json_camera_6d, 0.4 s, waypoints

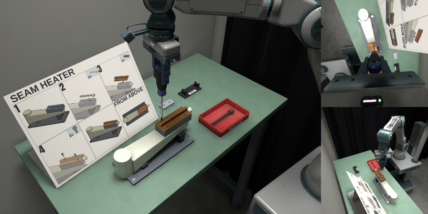R 2 -84 787, 1 76 65, -52 -55 65, 31. Camera 730, -1 -76 -66
{"arm": {"position": [0.002, -0.084, 0.787], "rotation": [-0.853, 0.348, -0.389, -0.521, -0.554, 0.649], "gripper": 0.031}}

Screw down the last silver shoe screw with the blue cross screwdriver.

{"arm": {"position": [0.002, -0.085, 0.787], "rotation": [-0.049, 0.656, -0.754, -0.999, -0.023, 0.045], "gripper": 0.021}}
